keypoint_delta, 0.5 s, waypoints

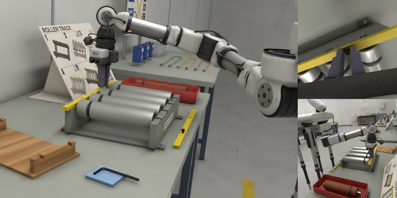R -132 276 1145, 0 100 1, 43 -1 90, 14. Base. Camera 377, 2 27 96, 100 -9 0

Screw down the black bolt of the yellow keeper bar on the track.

R500501500508499512492500489 B500500500
